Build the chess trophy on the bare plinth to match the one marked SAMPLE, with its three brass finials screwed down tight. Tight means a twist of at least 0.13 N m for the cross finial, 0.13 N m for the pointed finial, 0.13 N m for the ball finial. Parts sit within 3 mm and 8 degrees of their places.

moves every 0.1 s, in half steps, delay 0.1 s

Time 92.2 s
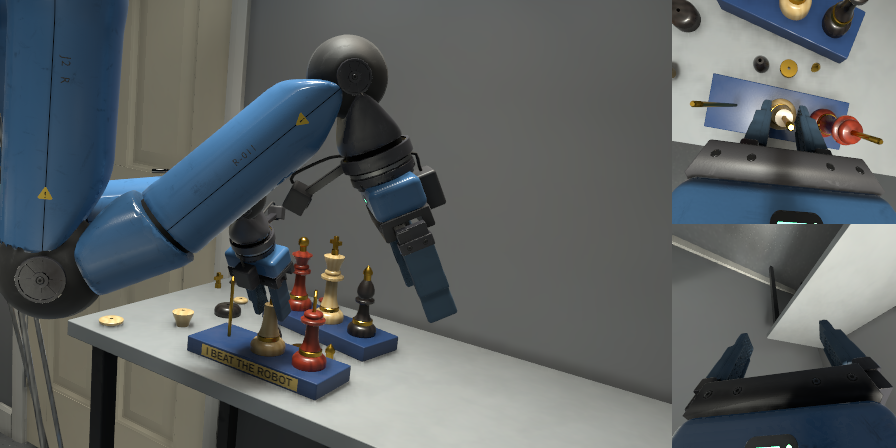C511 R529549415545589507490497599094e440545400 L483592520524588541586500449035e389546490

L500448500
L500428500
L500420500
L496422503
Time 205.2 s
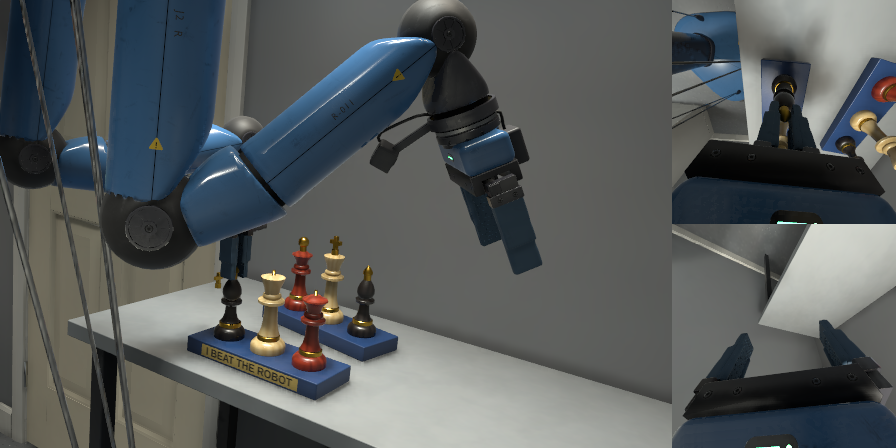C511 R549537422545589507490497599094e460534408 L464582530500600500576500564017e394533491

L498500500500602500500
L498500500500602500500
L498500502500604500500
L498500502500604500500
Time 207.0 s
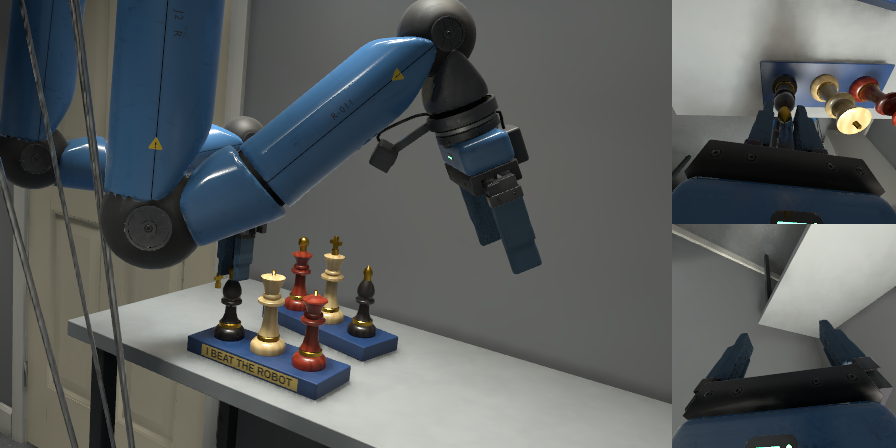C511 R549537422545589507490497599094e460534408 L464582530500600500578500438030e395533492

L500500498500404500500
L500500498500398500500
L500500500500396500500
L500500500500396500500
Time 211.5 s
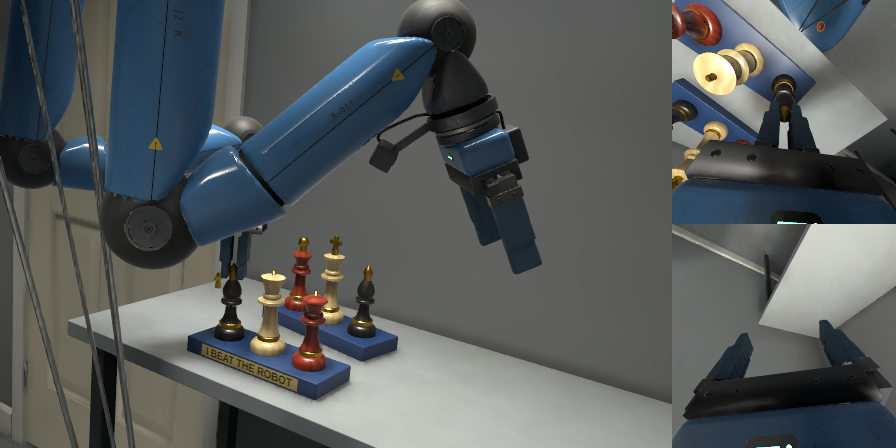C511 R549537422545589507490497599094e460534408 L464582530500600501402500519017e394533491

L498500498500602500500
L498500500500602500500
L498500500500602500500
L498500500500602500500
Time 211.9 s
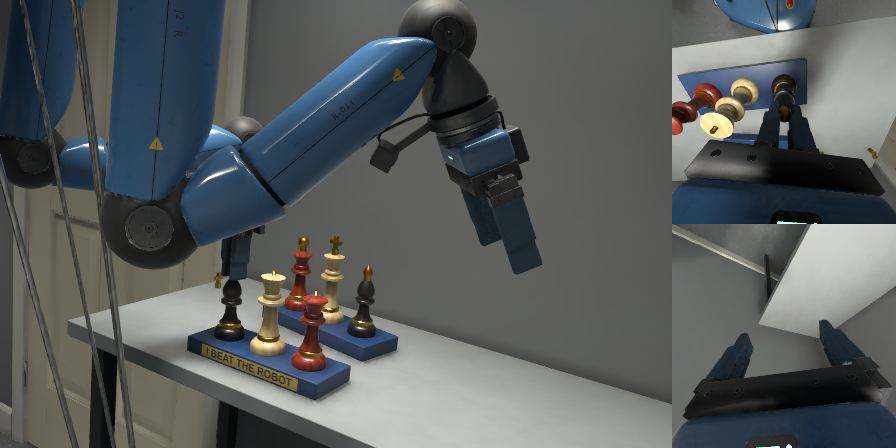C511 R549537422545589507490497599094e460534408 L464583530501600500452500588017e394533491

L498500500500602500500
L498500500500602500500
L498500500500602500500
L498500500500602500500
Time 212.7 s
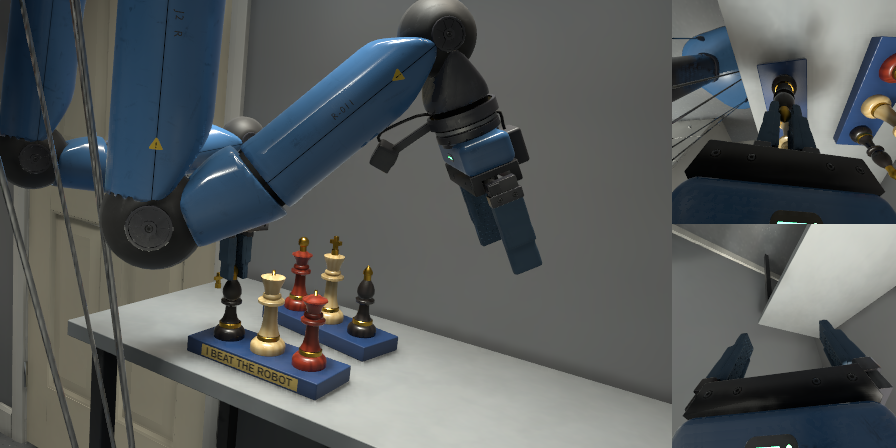C511 R549537422545589507490497599094e460534408 L464583530500600499588500548017e395533491

L498500500500602500500
L498500500500602500500
L498500502500602500500
L498500502500600500500
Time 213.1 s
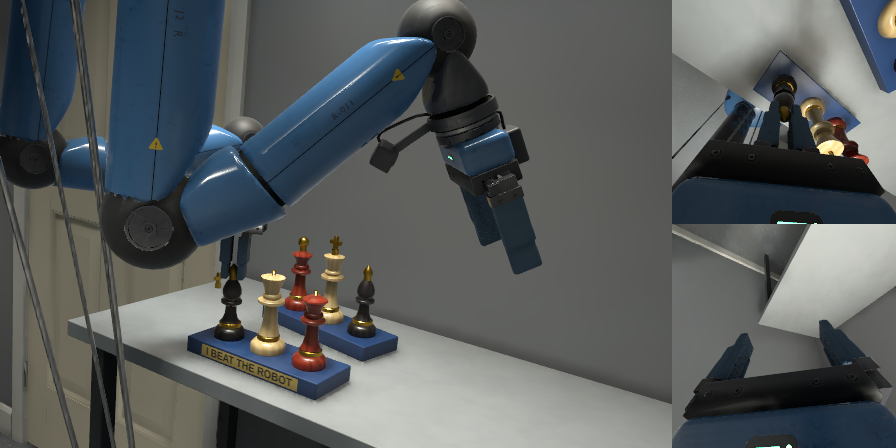C511 R549537422545589507490497599094e460534408 L464583530500600499598500482017e395533491

L498500502500586500500
L500500500500570500513
L500500500500544500500
L500500500500518500500
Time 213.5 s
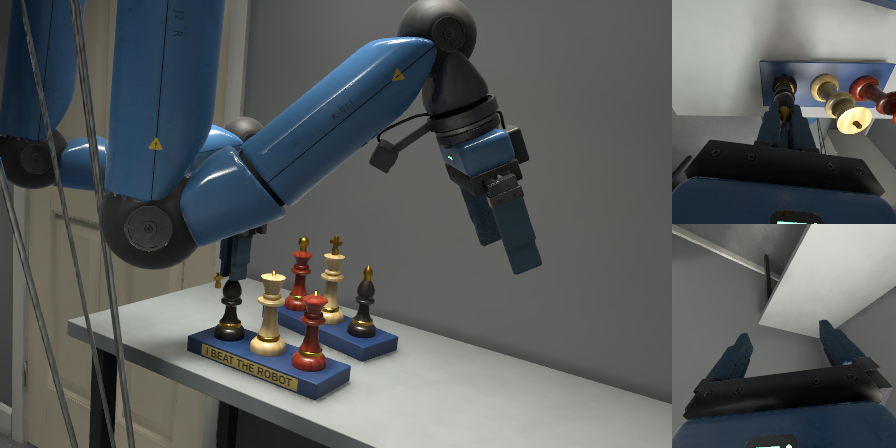C511 R549537422545589507490497599094e460534408 L464583530499600500570500428017e395533492

hold
hold
L500500500500500500500
hold
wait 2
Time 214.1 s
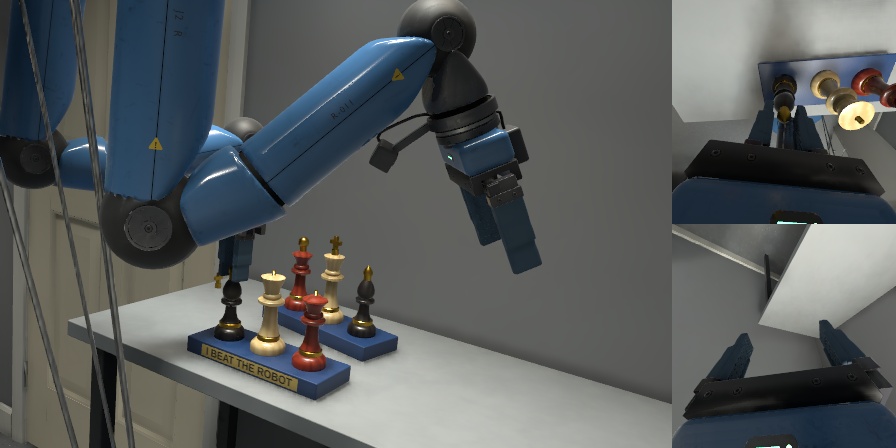C511 R549537422545589507490497599094e460534408 L464583530499600500568500427030e395533492

L500500500500472500500
L500500500500442500500
L500500500500418500500
L500498500500404500500
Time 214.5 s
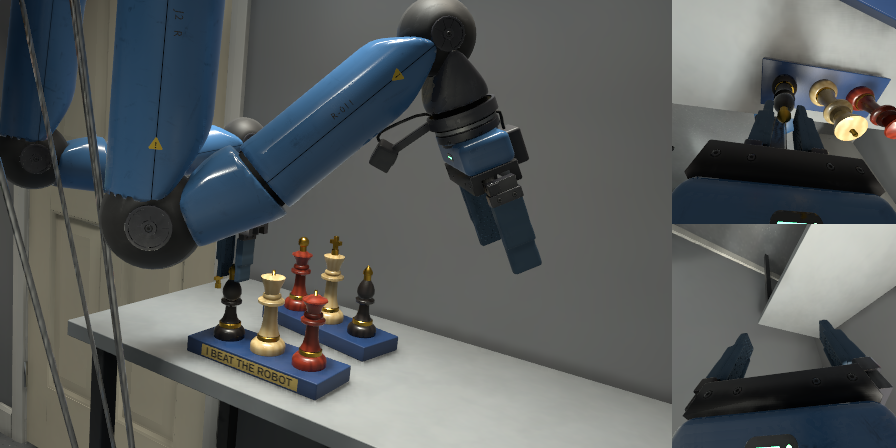C511 R549537422545589507490497599094e460534408 L464583530499600500586500450030e395533492

L500498500500398500500
L500500500500398500500
L500500500500398500500
L498500500500398500500
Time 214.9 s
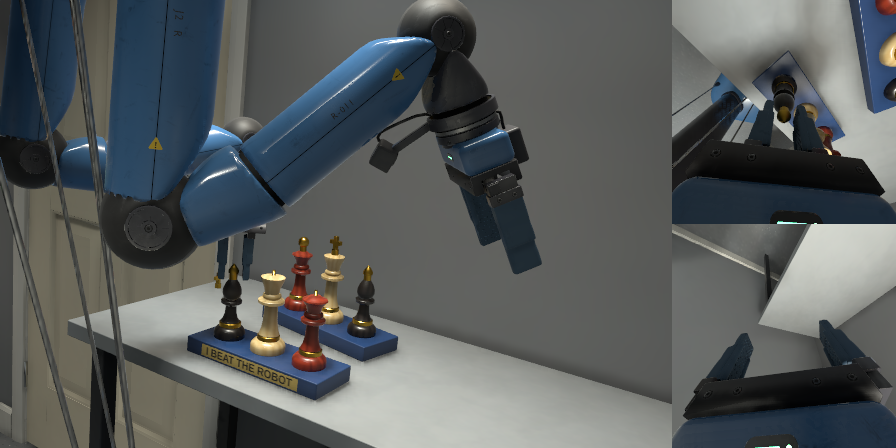C511 R549537422545589507490497599094e460534408 L464583530500600499594500534030e395533491

L500500500500396500500
L500500500500396500500
L500500500500398500500
L500500500500398500500
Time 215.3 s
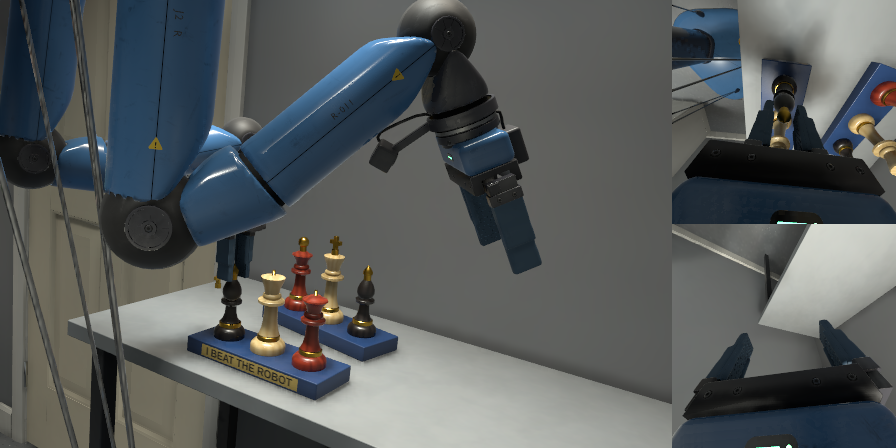C511 R549537422545589507490497599094e460534408 L464583530501600500542500591030e394533491

L500498500500398500500
L500498500500398500500
L500500500500396500500
L500500500500396500500
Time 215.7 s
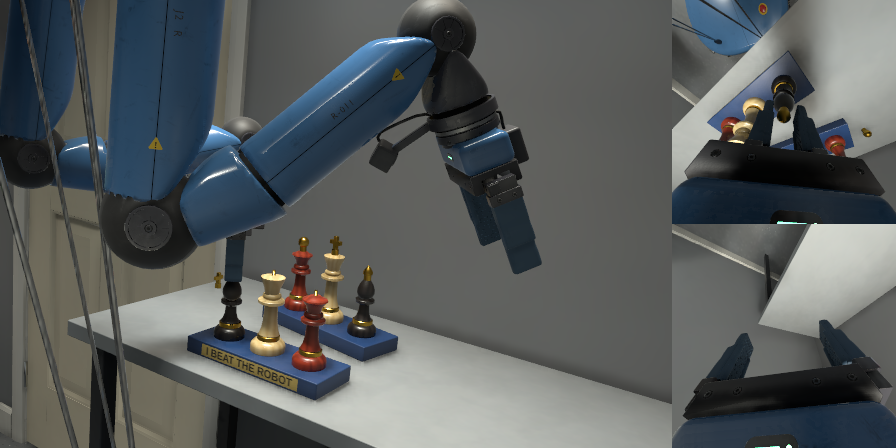C511 R549537422545589507490497599094e460534408 L464583530501600500476500597030e394533491

L500500500500398500500
L500500500500398500500
L500500500498398500500
L500500500498396500500
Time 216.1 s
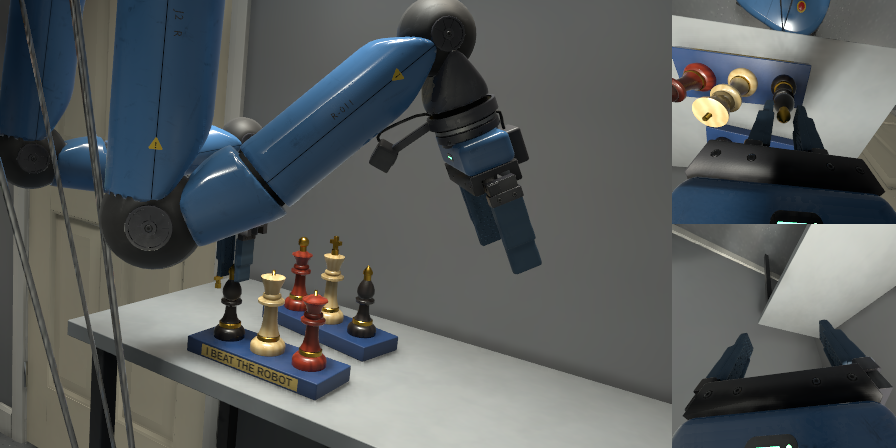C511 R549537422545589507490497599094e460534408 L464583530500600500410500543030e394533491

L500498500500396500500
L500498500500398500500
L500500500500398500500
L500500500500398500500
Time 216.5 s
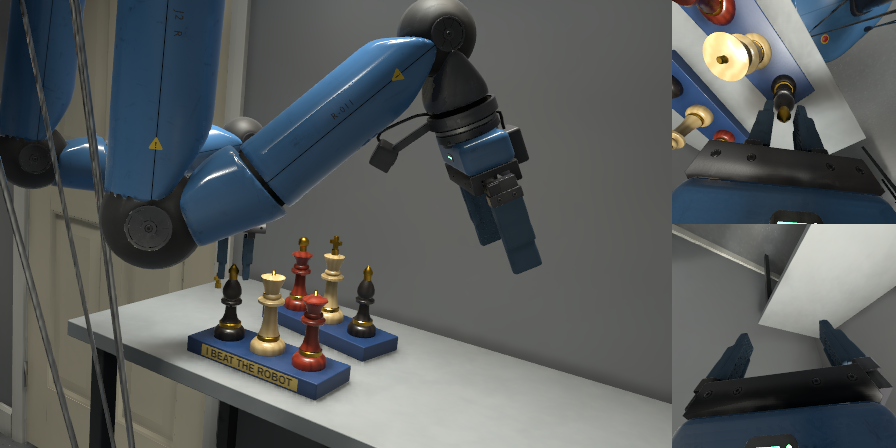C511 R549537422545589507490497599094e460534408 L464583530500600500403500475030e394533491

L500500500500398500500
L498500500500398500500
L498500500500412500500
L500498500500432500500
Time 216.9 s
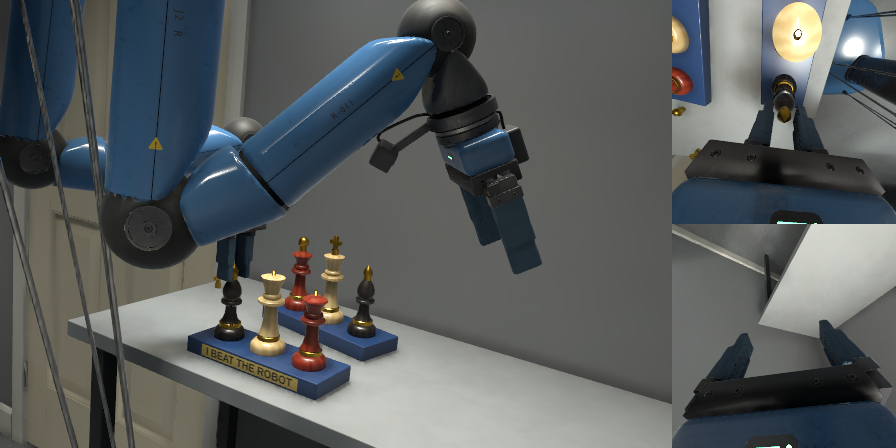C511 R549537422545589507490497599094e460534408 L464583530500600500453500412030e394533491

L500498500500460500500
hold
L500500498
L500500498500500500470
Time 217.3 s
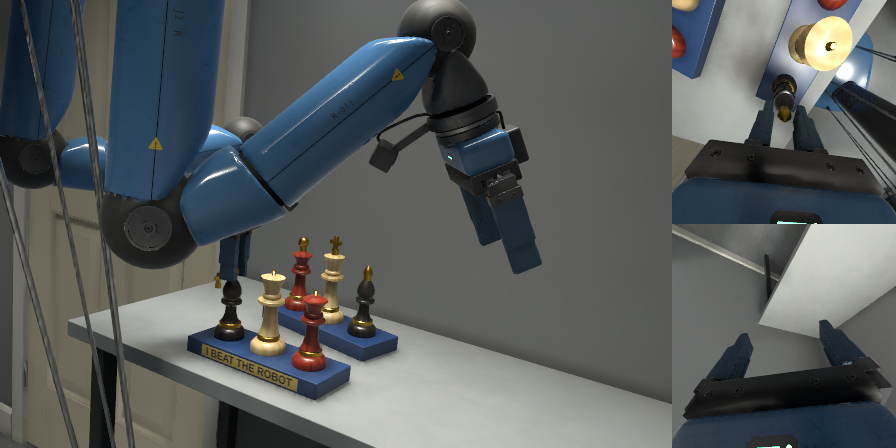C511 R549537422545589507490497599094e460534408 L464583530500600500470500405030e394533491

L500500500
hold
hold
hold
hold
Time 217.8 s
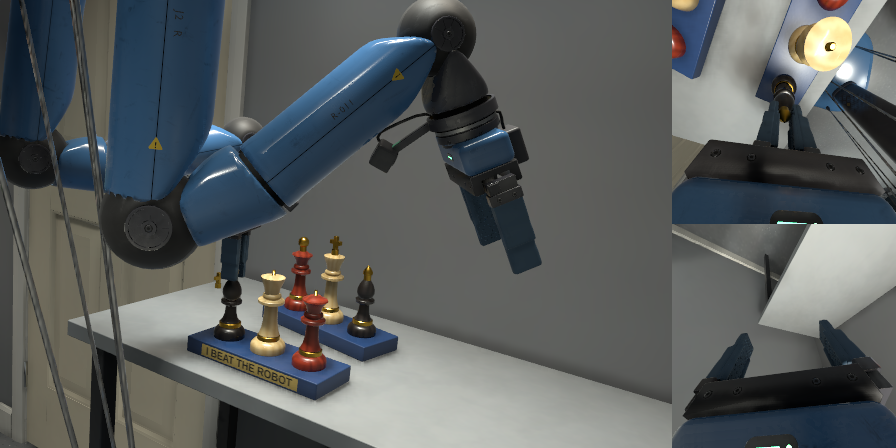C511 R549537422545589507490497599094e460534408 L464583530500600500470500405017e395533491

L500500500500506500500
L500500500500528500500
L500500500500556500500
L500500500500580500500
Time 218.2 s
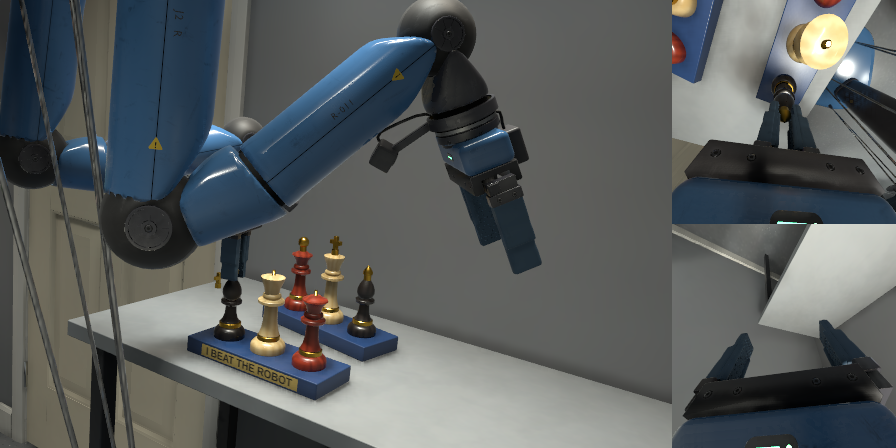C511 R549537422545589507490497599094e460534408 L464583530500600500461500408017e395533491

L500500500500594500500
L500500500500600500500
L500500500500602500500
L500500500500602500500
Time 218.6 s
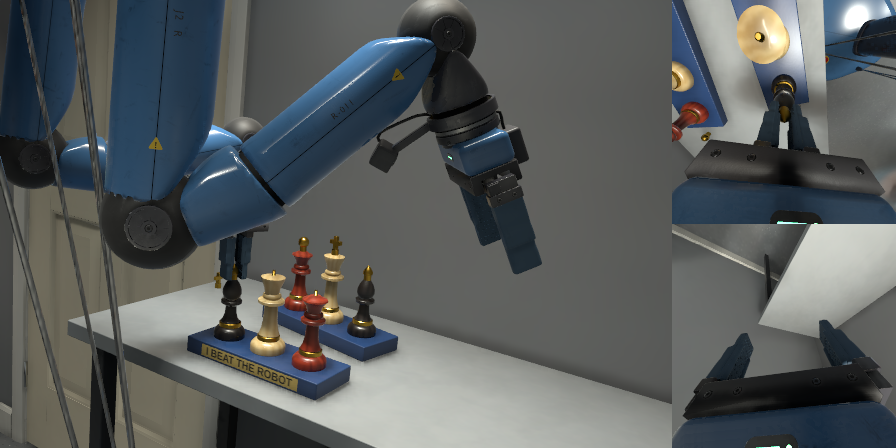C511 R549537422545589507490497599094e460534408 L464583530500600500412500453017e395533491

L500500500500602500500
L500500498500602500500
L500500498500602500500
L498500498500604500500
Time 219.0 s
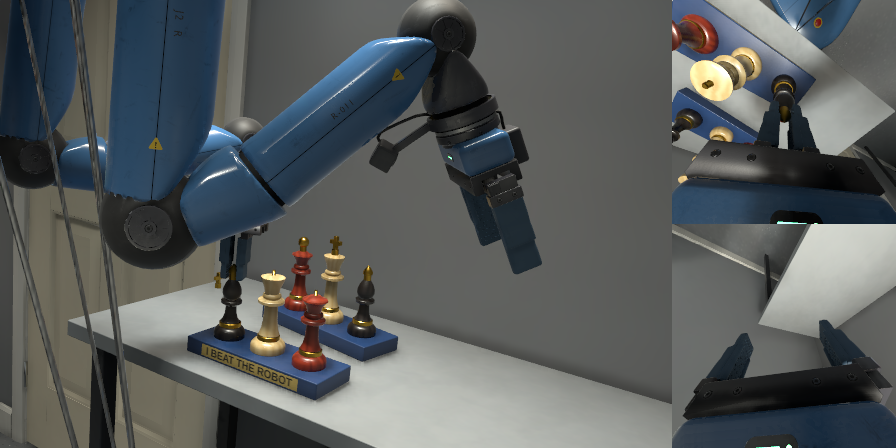C511 R549537422545589507490497599094e460534408 L464583530500600500407500538017e394533491

L498500498500602500500
L498500500500602500500
L498500500500602500500
L498500500500602500500
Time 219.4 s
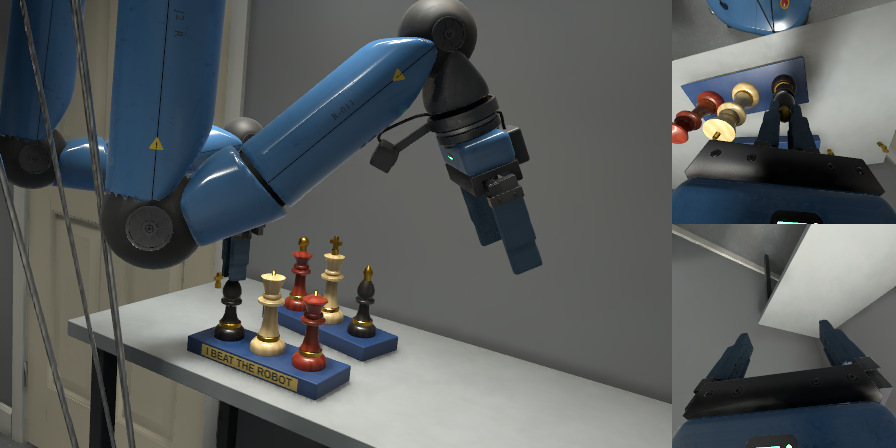C511 R549537422545589507490497599094e460534408 L464583530500600500461500592017e394533491

L498500500500602500500
L498500500500602500500
L498500500500604500500
L498500500500602500500
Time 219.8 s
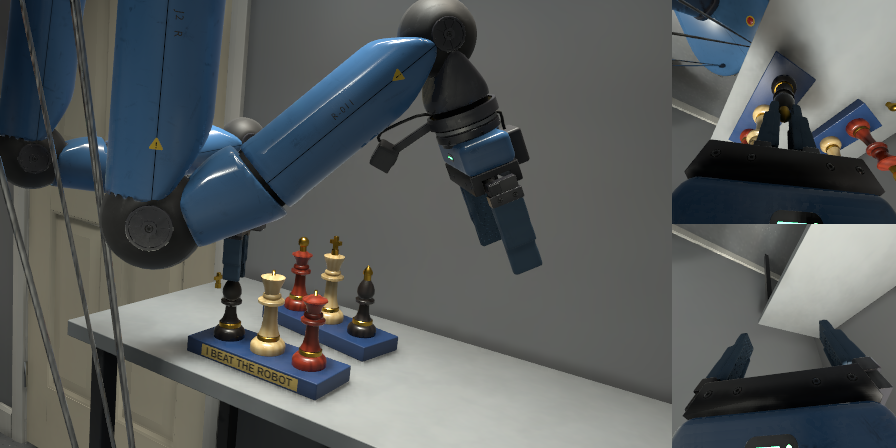C511 R549537422545589507490497599094e460534408 L464583530500600500537500593017e394533491

L498500500500602500500
L498500500500602500500
L498500500500602500500
L498500500500602500500
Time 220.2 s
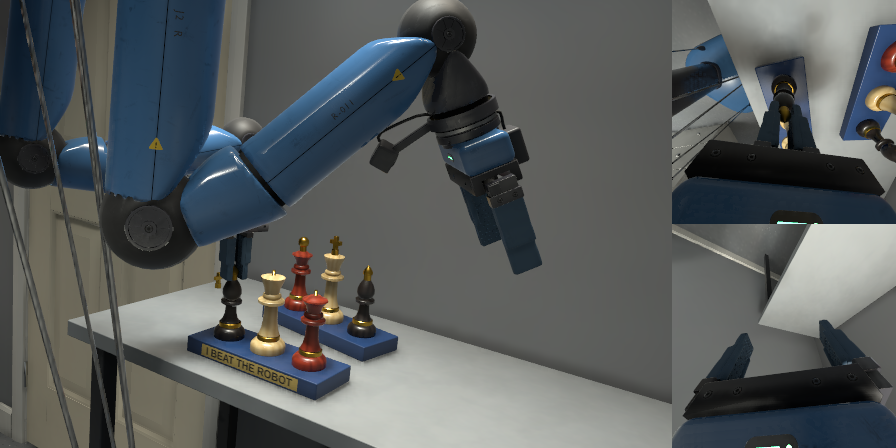C511 R549537422545589507490497599094e460534408 L464583530501600500587500548017e394533491

L498500500500602500500
L498500502500602500500
L498500502500600500500
L498500502500588500500
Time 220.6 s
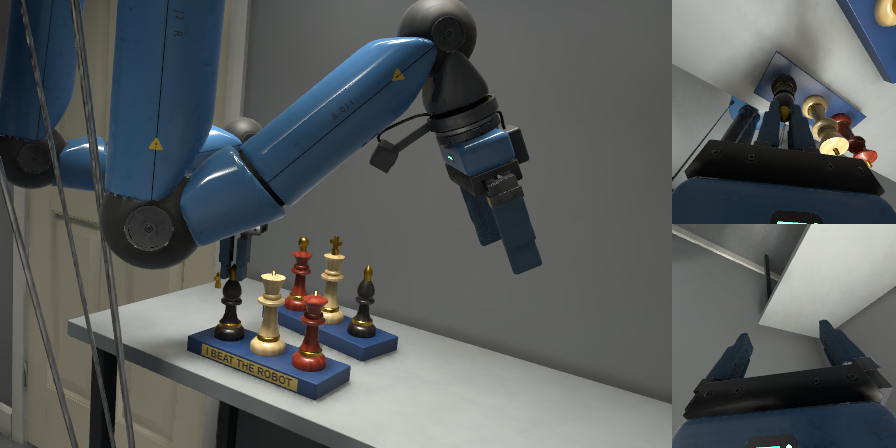C511 R549537422545589507490497599094e460534408 L464583530500600500593500464017e394533491

L500500502500570500513
L500500502500544500500
L500500500500520500500
hold
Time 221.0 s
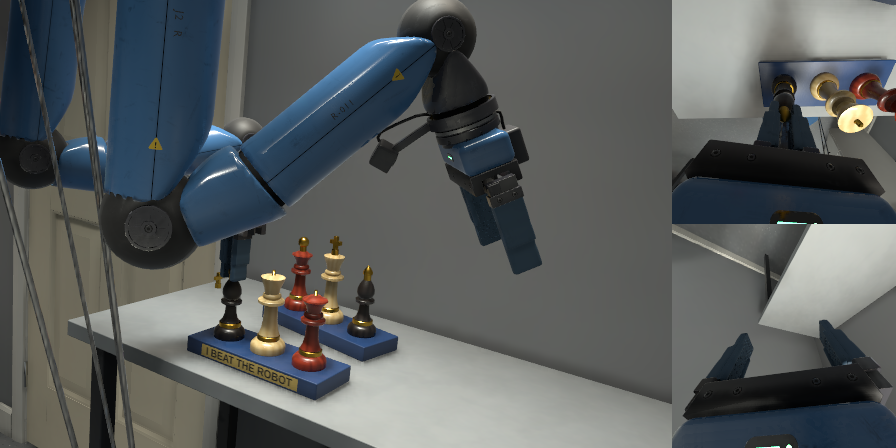C511 R549537422545589507490497599094e460534408 L464583530500600499570500429017e395533491

hold
hold
L500500500
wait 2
L500500500500470500500
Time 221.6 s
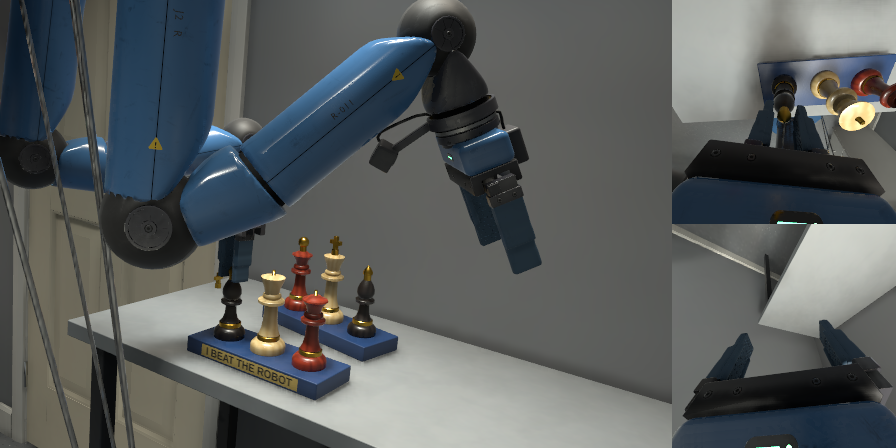C511 R549537422545589507490497599094e460534408 L464583530500600499568500427030e395533491

L500500500500438500500
L500500500500416500500
L500500500500400500500
L500500500500394500500
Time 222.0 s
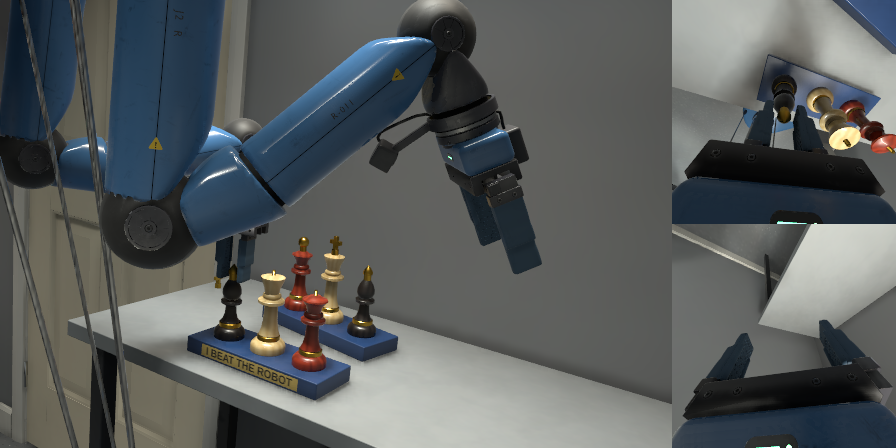C511 R549537422545589507490497599094e460534408 L464583530500600499595500469030e394533491

L500500500500392500500
L500502500500392502500
L500502500500392502500
L500500500500392500500
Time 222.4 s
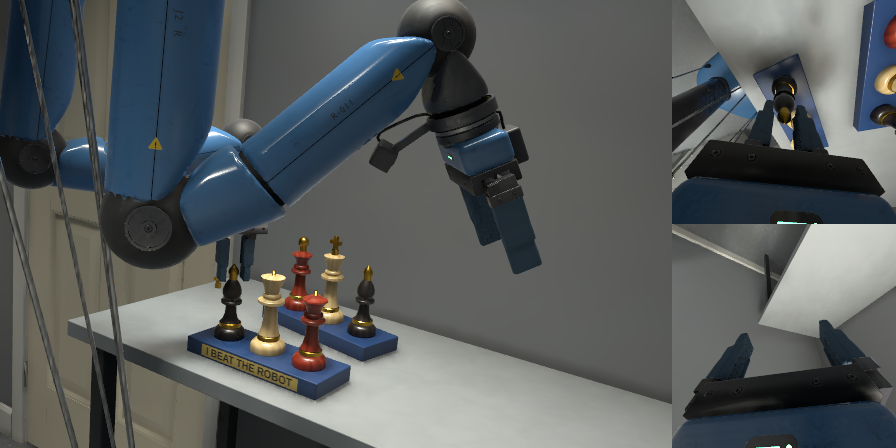C511 R549537422545589507490497599094e460534408 L464584530500600500587500549030e394533491

L500500500500392500500
L500500500500392500500
L500500500500392500500
L500500500500392500500
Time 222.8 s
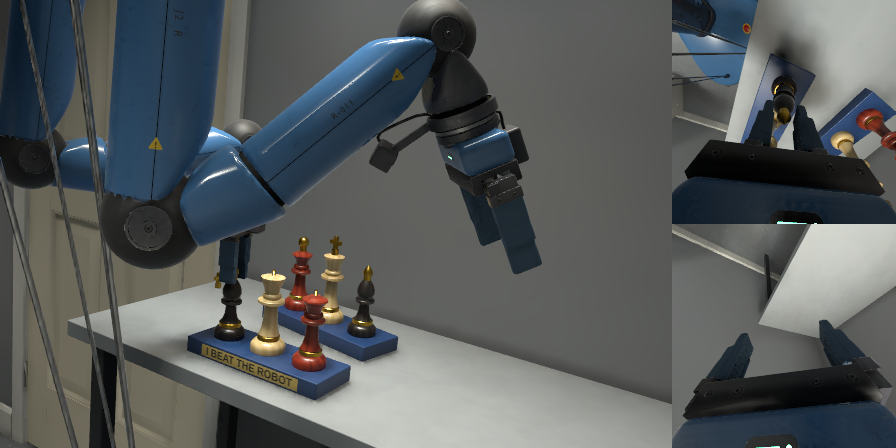C511 R549537422545589507490497599094e460534408 L464584530500600500513500599030e394533491

L500502500500392500500
L500502500500392500500
L500500500500392500500
L500500500500392500500
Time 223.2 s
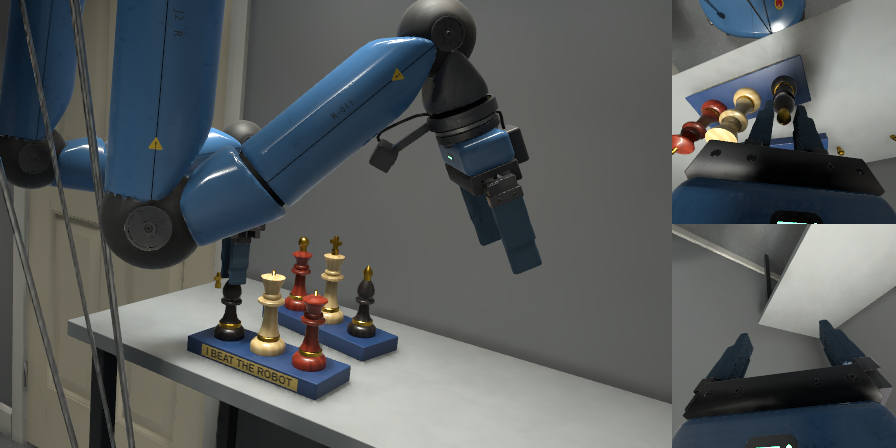C511 R549537422545589507490497599094e460534408 L464584530500600500436500577030e394533491

L500500500500394500500
L500500500500408500500
L498500500500428500500
L498500500500458500500
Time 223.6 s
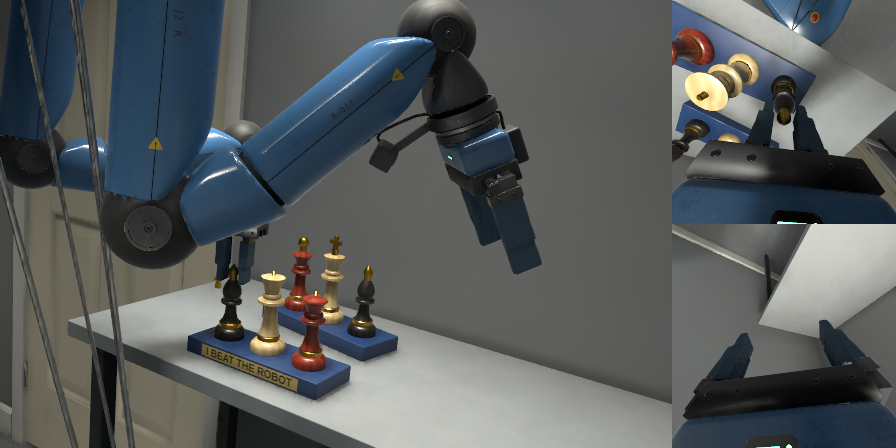C511 R549537422545589507490497599094e460534408 L464584530500600500402500519030e394533491

L500500500
hold
L500500500500500500470
hold
hold
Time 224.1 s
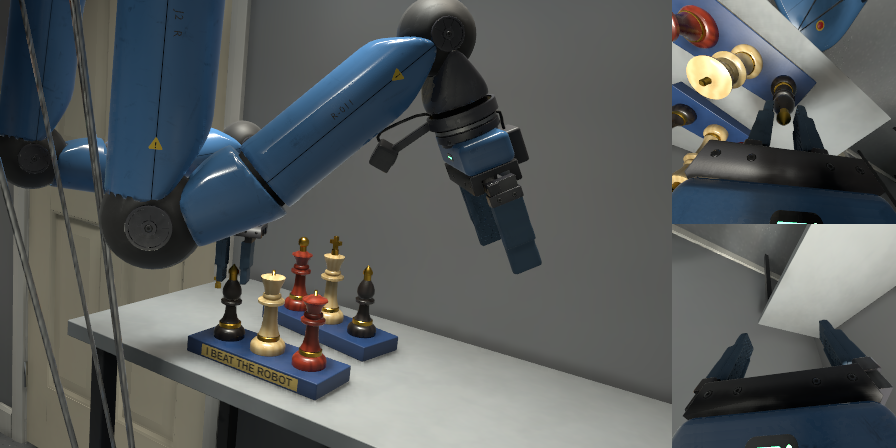C511 R549537422545589507490497599094e460534408 L464584530500600500401500512030e394533491

hold
hold
hold
L500500500500506500500
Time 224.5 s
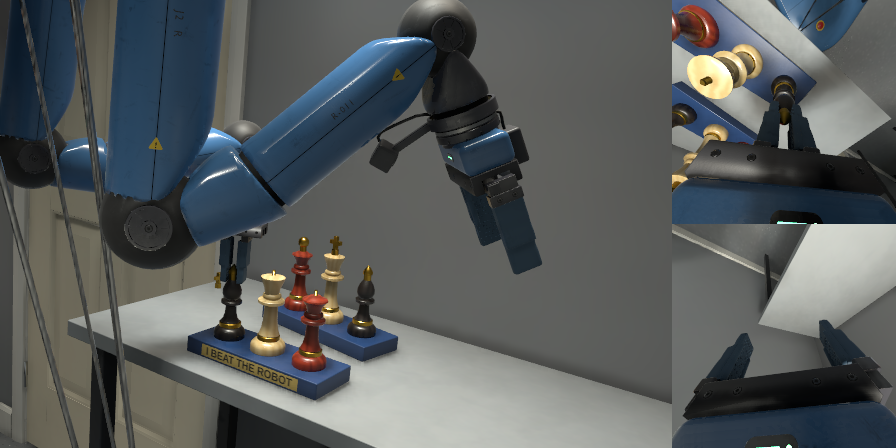C511 R549537422545589507490497599094e460534408 L464584530500600500401500512017e394533491

L500500500500530500500
L500500500500560500500
L500500500500584500500
L498500500500600500500
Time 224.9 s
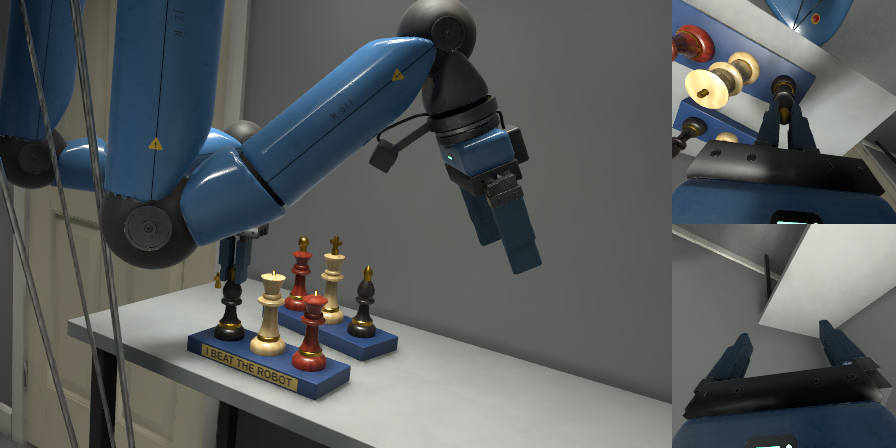C511 R549537422545589507490497599094e460534408 L464584530500600500409500542017e394533491

L498502500500608500500
L498502500500610500500
L498502500500608500500
L498502500500608500500
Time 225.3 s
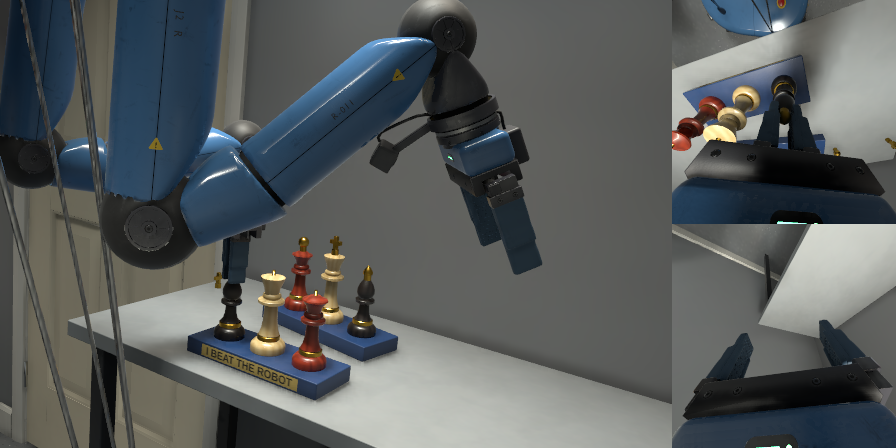C511 R549537422545589507490497599094e460534408 L464584530501600500468500595017e394533491

L498502500500608500500
L498502500500610500500
L500502500500610500500
L500502500500608502500
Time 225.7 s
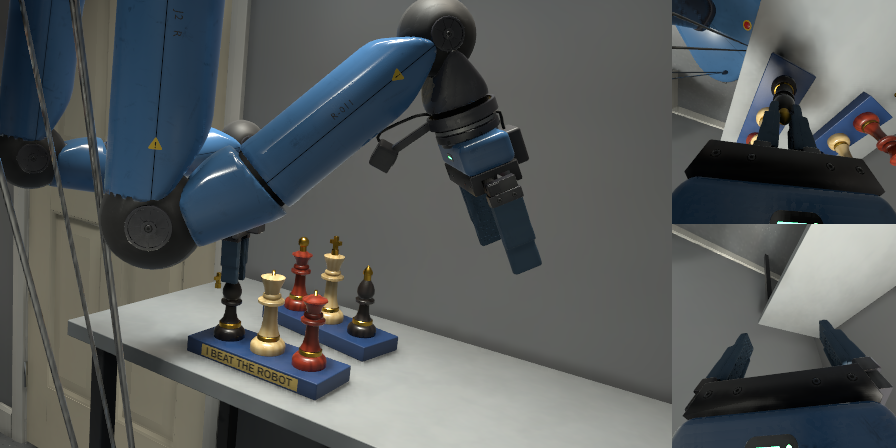C511 R549537422545589507490497599094e460534408 L464584530501600500548500588017e394533491

L500502500500608500500
L500502500500610500500
L500502500500610500500
L500502498500610500500
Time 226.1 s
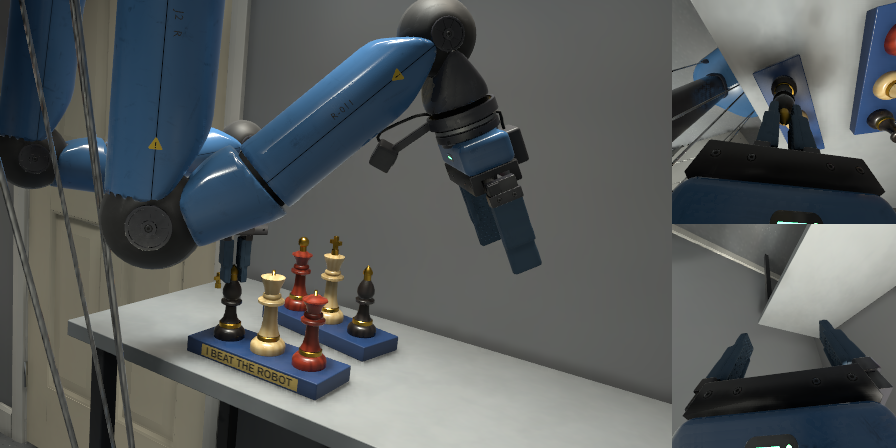C511 R549537422545589507490497599094e460534408 L464584530500600500594500534017e394533491

L500502498500608500500
L498502500500606500500
L498502500500594500500
L498502500500574500500
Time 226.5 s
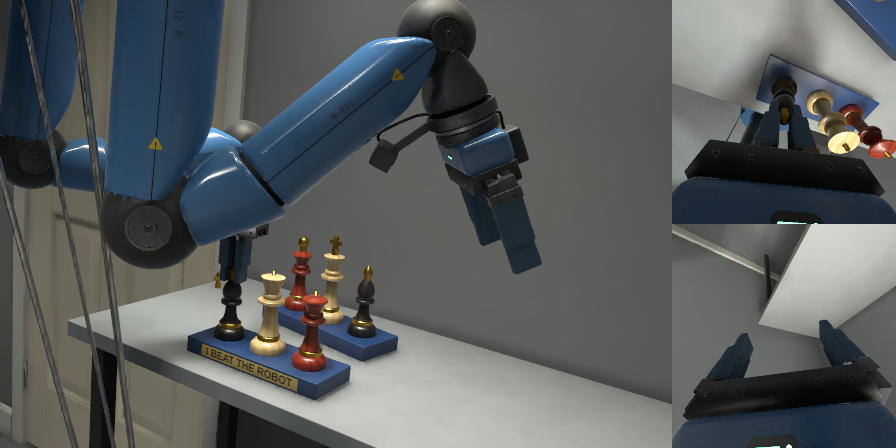C511 R549537422545589507490497599094e460534408 L464584530500600500585500447017e394533491

L498502500500542500500
L498502500500514500500
hold
hold
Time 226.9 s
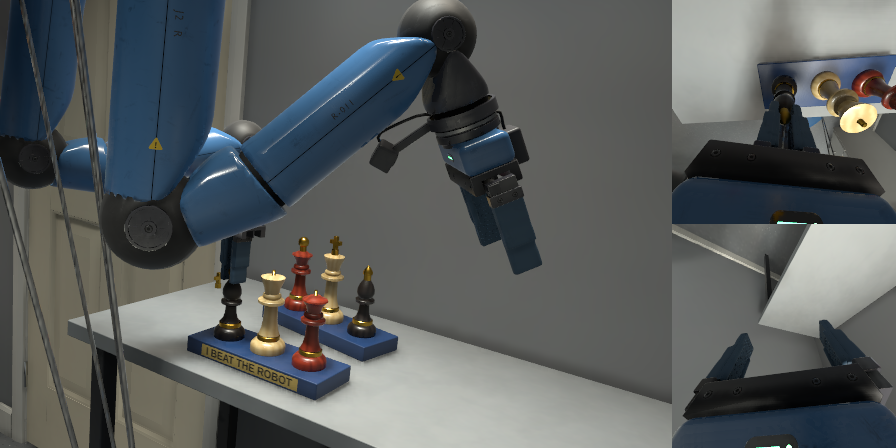C511 R549537422545589507490497599094e460534408 L464584530500600500568500427017e394533491

L500502500500500500513
hold
hold
hold
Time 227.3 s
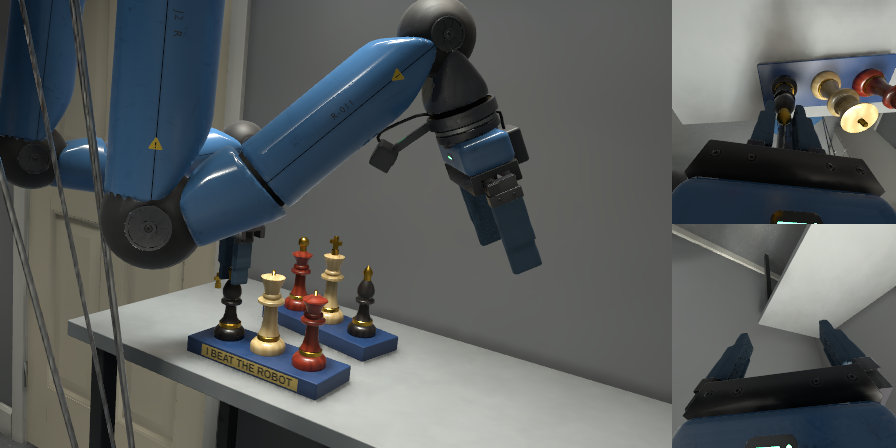C511 R549537422545589507490497599094e460534408 L464584530500600500568500426030e394533491

L500500500500484500500
L500500500500456500500
L500500500500430500500
L500498500500410500500
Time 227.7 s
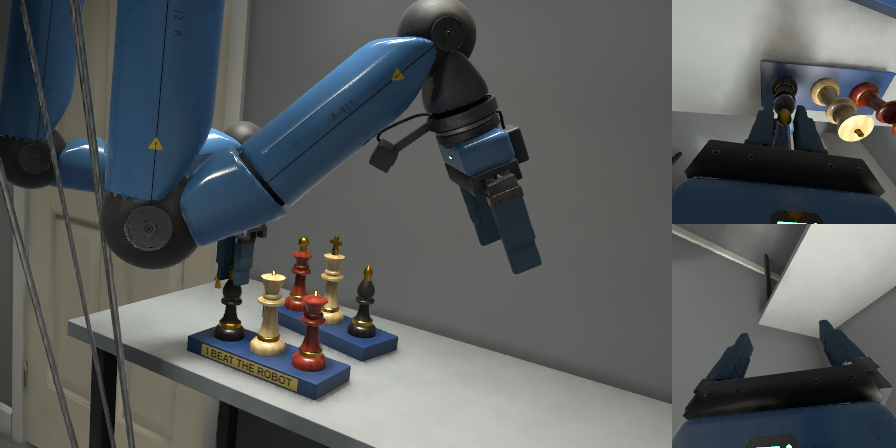C511 R549537422545589507490497599094e460534408 L464584530500600500583500444030e394533491

L500498500500400500500
L500500500500396500500
L500500500500396500500
L500498500500396500500
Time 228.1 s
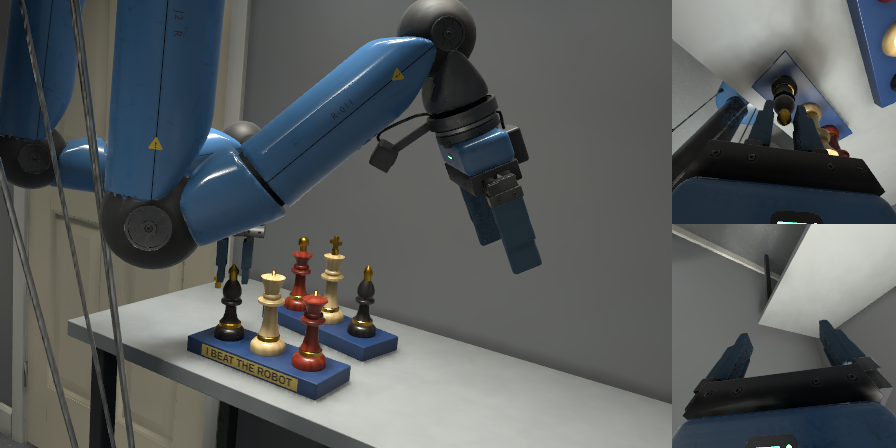C511 R549537422545589507490497599094e460534408 L464584530500600500597500526030e394533491

L500498500500398500500
L500500500500398500500
L500500500500404500500
L500500500500418500500
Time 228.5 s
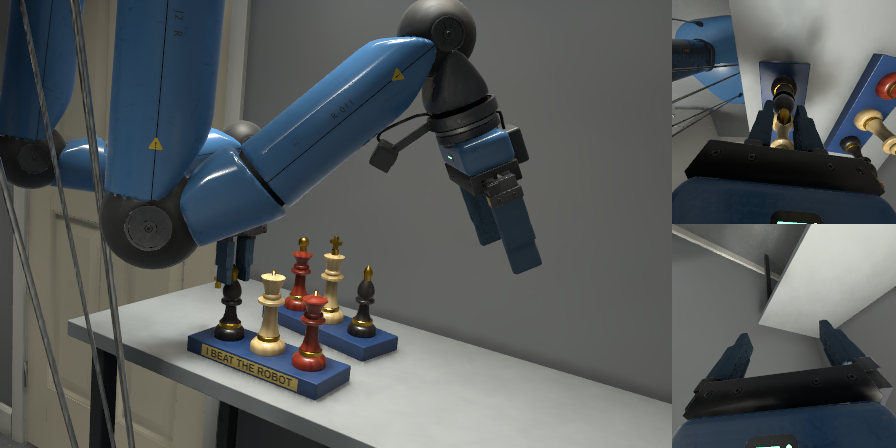C511 R549537422545589507490497599094e460534408 L464584530500600500559500581030e394533491

L500498500500444500500
L500498500500476500500
L500500500
hold
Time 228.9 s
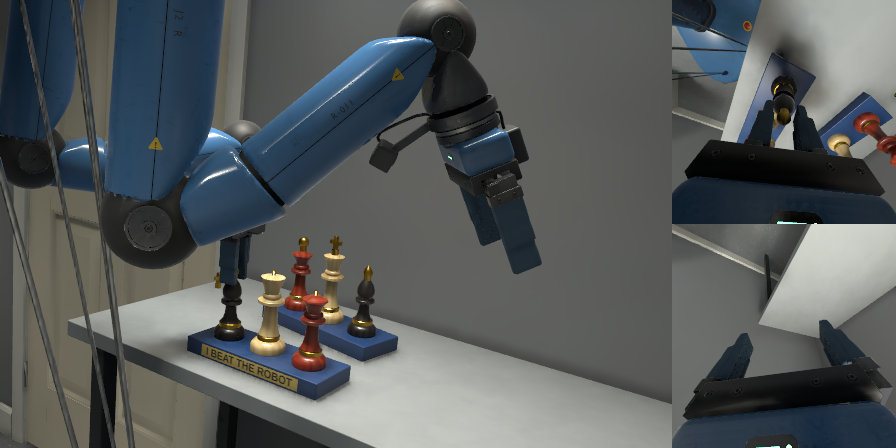C511 R549537422545589507490497599094e460534408 L464584530500600500529500596030e394533491

L500500500500500500470
hold
hold
hold
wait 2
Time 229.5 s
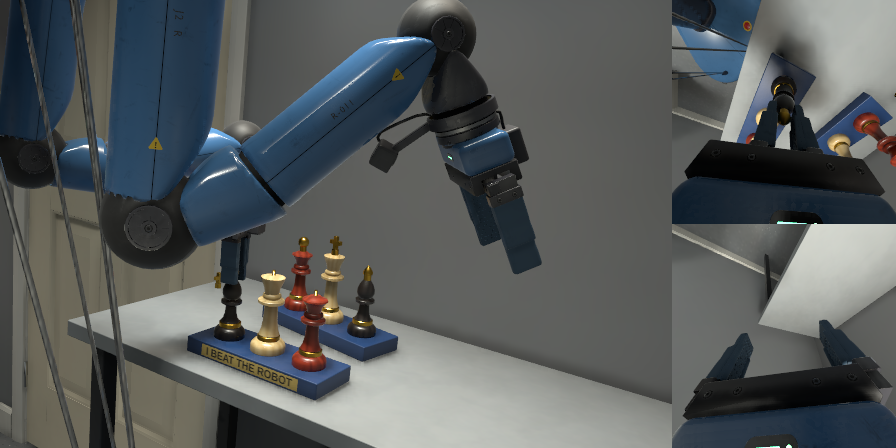C511 R549537422545589507490497599094e460534408 L464584530500600500529500596017e394533491

hold
hold
L500500500500516500500
L500500500500544500500
L500500500500570500500
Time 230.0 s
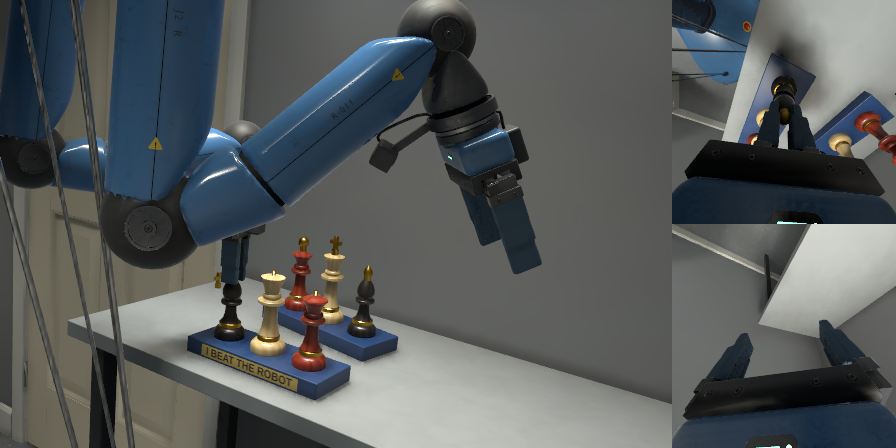C511 R549537422545589507490497599094e460534408 L464584530500600500538500593017e394533491

L500500500500590500500
L500500500500600500500
L498500500500604500500
L500500500500606500500
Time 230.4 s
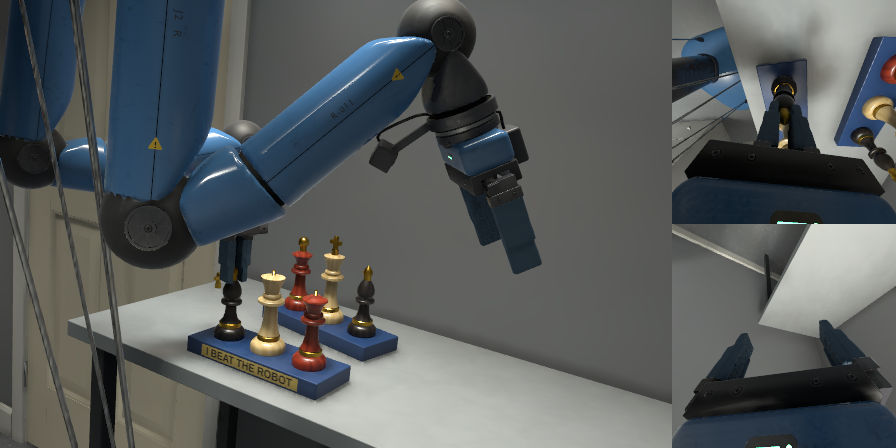C511 R549537422545589507490497599094e460534408 L464584530500600500588500548017e394533491

L500500500500604500500
L500500500500604500500
L500502500500606500500
L498500498500598500500
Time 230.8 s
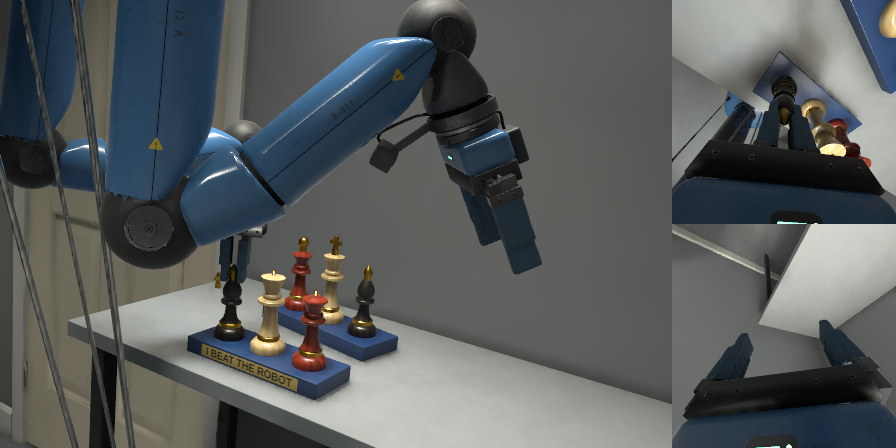C511 R549537422545589507490497599094e460534408 L464584530500600500598500481017e395533491

L498500498500582500500
L498500500500556500500
L500500500500526500500
hold
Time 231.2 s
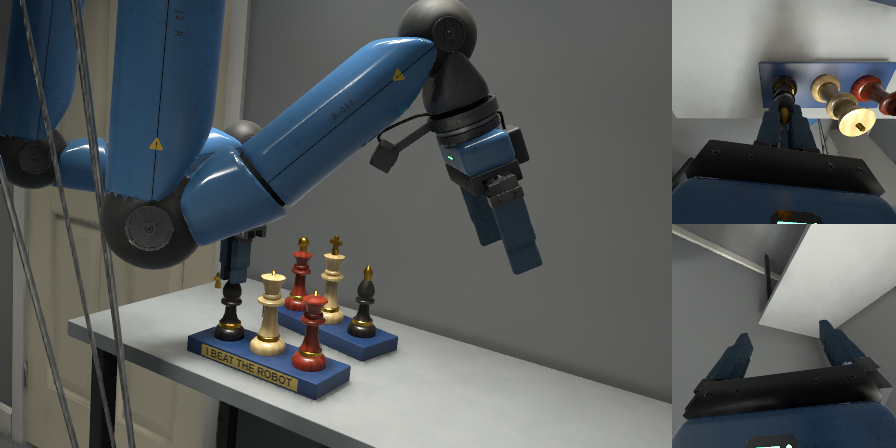C511 R549537422545589507490497599094e460534408 L464584530500600500569500427017e394533491

hold
hold
L498500500500500500513
hold
hold
